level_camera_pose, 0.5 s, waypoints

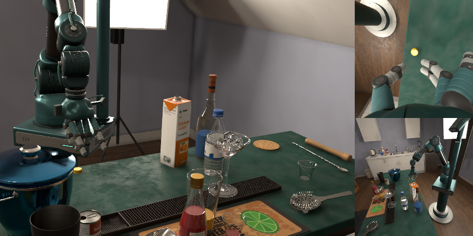R -279 513 1250, 0 100 0, 68 0 -74, 33, tips 0 -28 144, 35 102 130, 12 24 146, -12 24 146, -35 102 129. Camera 612, 2 31 95, 100 -6 0
R430628563500600500568500426033t500500500i500500500m500500500r500500500l500500500

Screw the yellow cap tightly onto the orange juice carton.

R430635563500600500584500446033t500501500i500501499m500501500r500501500
